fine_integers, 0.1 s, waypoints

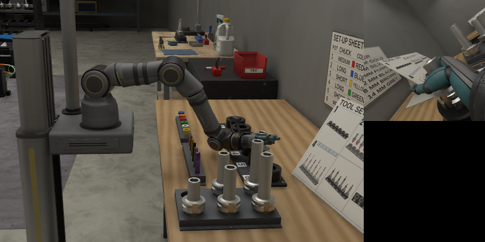R 661 -152 106, 99 -11 4, -11 -97 23, 36, tips 19 12 105, 19 82 104, 4 39 88. Base. Camera 211 -1543 616, 9 95 -30, 100 -9 2
66099,-15226,10556,20192,1293,20698,3601,1916,1174,10538,1931,8158,10401,421,3912,8836,0,0,0

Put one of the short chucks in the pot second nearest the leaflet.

66192,-15164,10538,20307,1315,20668,5826,1991,-73,10457,1824,7909,10533,324,6217,10177,6,2,1
